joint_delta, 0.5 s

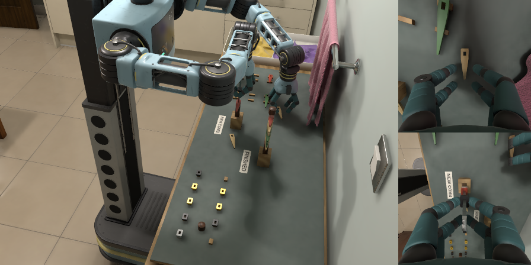R joints 89 8 -92 101 89 -89 89, 363 58 180, 0 0 -100, 100 7 0, 10, tips 19 -13 131, 19 13 130, -19 5 128, -19 -6 128. L joints 75 38 -93 85 -101 76 67, 514 184 54, 0 0 -100, 95 31 0, 27, tips 19 22 131, 19 -21 131, -19 -21 131, -19 21 131. Torso joints 706. Base. Camera 527 -1064 976, -20 73 -66, 96 27 2

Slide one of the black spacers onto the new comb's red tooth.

R489502488503485512502490t500503499i500495498m500497499r500503499 L500500500500500500500499t500500500i500500500m500500500r500500500 B500500500
